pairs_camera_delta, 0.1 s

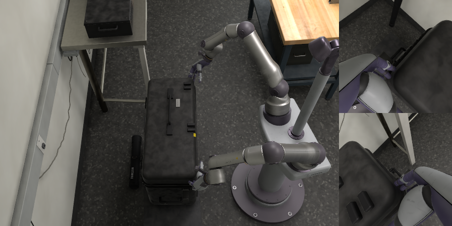R 161 -211 2197, -22 97 5, -48 -15 86, 106, tips 17 -12 136, 28 114 138, 5 114 138, -18 116 134. L 144 320 1821, -7 -34 94, 38 -88 -29, 106, tips 17 12 136, 29 -119 136, 6 -110 138, -18 -116 134. Camera 2122, -6 -56 -82

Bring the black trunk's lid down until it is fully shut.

R: position x=+0 y=+14 z=-3 rotation rx=-2.1 ry=-1.6 rz=-2.0 grip=-11 thumb thumb_x=+0 thumb_y=+0 thumb_z=+0 index index_x=-3 index_y=-25 index_z=+5 middle middle_x=+0 middle_y=+1 middle_z=+0 ring ring_x=+0 ring_y=+0 ring_z=+0 | L: position x=+3 y=-3 z=+11 rotation rx=+1.6 ry=+1.2 rz=+0.7 grip=-12 thumb thumb_x=+0 thumb_y=+0 thumb_z=+0 index index_x=-3 index_y=+28 index_z=+6 middle middle_x=+0 middle_y=+2 middle_z=+1 ring ring_x=+0 ring_y=+0 ring_z=+0
